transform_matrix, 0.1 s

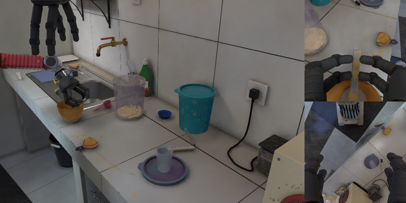R 464 81 505, 0 0 -100, 0 100 0, 126, tips 18 -74 147, 18 74 147, -18 74 147, -18 -74 147. L 321 550 110, 64 -28 -71, -40 -92 0, 10, tips 18 15 130, 18 -11 130, -18 -13 130, -18 13 130. Camera 771 -553 654, -10 90 -42, 99 12 1
right matrix: -1.000 -0.001 -0.001 0.464 -0.001 1.000 0.000 0.081 0.001 0.000 -1.000 0.505; gripper: 0.126; thumb: 0.018 -0.074 0.147; index: 0.018 0.074 0.147; middle: -0.018 0.074 0.147; ring: -0.018 -0.074 0.147
left matrix: 0.654 -0.397 0.644 0.321 -0.286 -0.918 -0.275 0.550 0.701 -0.004 -0.713 0.110; gripper: 0.010; thumb: 0.018 0.015 0.130; index: 0.018 -0.011 0.130; middle: -0.018 -0.013 0.130; ring: -0.018 0.013 0.130

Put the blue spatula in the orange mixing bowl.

left matrix: 0.654 -0.397 0.644 0.321 -0.286 -0.918 -0.275 0.550 0.701 -0.004 -0.713 0.109; gripper: 0.009
